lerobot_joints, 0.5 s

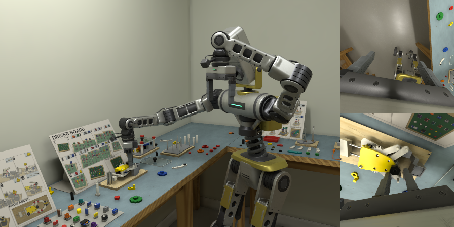R joints 61 40 -54 64 -114 97 44, 533 -330 78, -6 3 -100, -46 -89 0, 33. L joints 134 44 -96 86 -59 116 -132, 402 236 463, 0 0 -100, 0 -100 0, 110. Torso joints 447. Base. Camera 1120 1125 629, -49 -85 -19, -87 50 -2
{"right_j1.pos": 60.8, "right_j2.pos": 39.9, "right_j3.pos": -54.2, "right_j4.pos": 64.4, "right_j5.pos": -114.4, "right_j6.pos": 96.8, "right_j7.pos": 44.5, "right_grip.pos": 30, "left_j1.pos": 133.5, "left_j2.pos": 43.6, "left_j3.pos": -95.9, "left_j4.pos": 85.7, "left_j5.pos": -58.8, "left_j6.pos": 115.7, "left_j7.pos": -132.3, "left_grip.pos": 100, "t1.pos": 447.1, "forward.pos": 0.0, "left.pos": 0.0, "turn_left.pos": 0.0}

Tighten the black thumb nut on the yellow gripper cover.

{"right_j1.pos": 62.0, "right_j2.pos": 40.3, "right_j3.pos": -55.4, "right_j4.pos": 64.7, "right_j5.pos": -114.6, "right_j6.pos": 95.7, "right_j7.pos": 34.7, "right_grip.pos": 36, "left_j1.pos": 133.5, "left_j2.pos": 43.6, "left_j3.pos": -95.9, "left_j4.pos": 85.7, "left_j5.pos": -58.8, "left_j6.pos": 115.6, "left_j7.pos": -132.3, "left_grip.pos": 100, "t1.pos": 447.1, "forward.pos": 0.0, "left.pos": 0.1, "turn_left.pos": 0.0}
